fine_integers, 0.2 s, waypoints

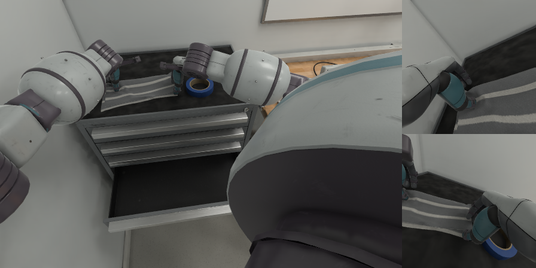R 604 -561 989, 30 8 -95, 66 -74 15, 35, tips 21 31 154, 30 86 154, 6 86 154. L 824 -425 989, 22 -7 -97, -91 35 -23, 42, tips 21 -27 153, 30 -89 155, 6 -89 154. Camera 107 -61 1516, 38 -52 -77, -80 -60 0
60365,-56129,98939,28511,11211,4886,3495,2081,3050,15352,2978,8582,15433,574,8589,15427,82356,-42549,98856,-16892,24632,-2737,4215,2128,-2668,15321,3003,-8911,15472,557,-8936,15437

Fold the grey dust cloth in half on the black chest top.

60637,-56311,98833,28635,12047,4823,3568,2095,2995,15354,2976,8620,15432,577,8666,15425,82485,-42521,98333,-16868,24593,-2779,4473,2156,-2485,15413,3000,-8915,15470,560,-8940,15433
